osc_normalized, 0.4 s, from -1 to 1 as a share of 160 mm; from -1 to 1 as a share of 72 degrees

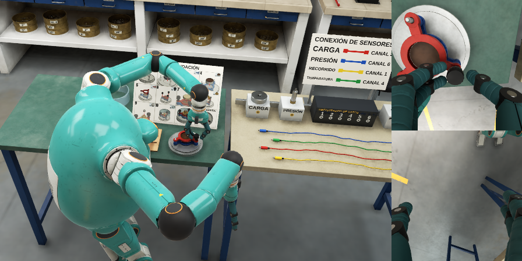R 297 -383 162, 0 0 -100, 0 100 0, 126, tips 0 -75 146, 12 74 147, -12 74 147. L 408 73 84, -1 0 -100, 80 -60 0, 28, tips 0 23 146, 12 -22 147, -12 -22 147. Base. Camera -185 -1083 1260, 34 67 -66, 91 -42 4

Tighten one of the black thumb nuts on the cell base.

[0.000, 0.000, 0.000, 0.000, 0.000, 0.000, -1.00, 0.000, 0.000, 0.000, 0.000, 0.000, 0.000, 0.000, 0.000, 0.000, 0.000, 0.000, 0.000, 0.000, 0.000, 0.000, 0.95, 0.000, -0.045, -0.014, 0.000, 0.041, -0.010, 0.000, 0.045, -0.005, 0.000, 0.000, 0.000]
